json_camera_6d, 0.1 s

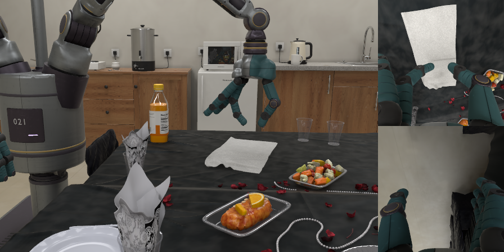R -585 112 933, 0 98 22, 100 2 -7, 202, tips 0 -119 232, 37 116 235, 0 116 235, -37 116 235. L 232 -26 1354, 0 98 22, 89 10 -45, 41, tips 0 36 232, 37 -159 212, 0 -33 234, -37 -164 207. Camera 364, 0 -98 -22
{"right": {"position": [-0.585, 0.112, 0.933], "rotation": [0.076, -0.220, 0.973, 0.997, 0.020, -0.073], "gripper": 0.202, "thumb": [0.000, -0.119, 0.232], "index": [0.037, 0.116, 0.235], "middle": [0.000, 0.116, 0.235], "ring": [-0.037, 0.116, 0.235]}, "left": {"position": [0.232, -0.026, 1.354], "rotation": [0.462, -0.193, 0.866, 0.887, 0.102, -0.450], "gripper": 0.041, "thumb": [0.000, 0.036, 0.232], "index": [0.037, -0.159, 0.212], "middle": [0.000, -0.033, 0.234], "ring": [-0.037, -0.164, 0.207]}}

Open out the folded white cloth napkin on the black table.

{"right": {"position": [-0.585, 0.112, 0.933], "rotation": [0.075, -0.221, 0.972, 0.997, 0.019, -0.073], "gripper": 0.202, "thumb": [0.000, -0.119, 0.232], "index": [0.037, 0.116, 0.235], "middle": [0.000, 0.116, 0.235], "ring": [-0.037, 0.116, 0.235]}, "left": {"position": [0.260, -0.016, 1.395], "rotation": [0.416, -0.203, 0.887, 0.909, 0.081, -0.408], "gripper": 0.042, "thumb": [0.000, 0.036, 0.232], "index": [0.037, -0.165, 0.205], "middle": [0.000, -0.034, 0.234], "ring": [-0.037, -0.164, 0.207]}}
